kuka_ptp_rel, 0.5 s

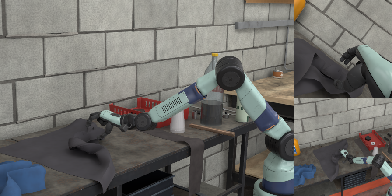R joints -12 42 -26 87 36 -28 -12, 769 -154 980, 63 -33 -71, 62 -33 71, 51, tips 15 14 124, 23 79 126, 7 80 125, -10 40 66, -21 39 59. Camera 687 1647 1524, -7 -97 -22, -100 7 2

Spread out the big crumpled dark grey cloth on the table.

PTP_REL {A1 1.07, A2 2.62, A3 0.90, A4 -1.35, A5 -0.74, A6 -1.20, A7 1.33}
GRIP(50.7)
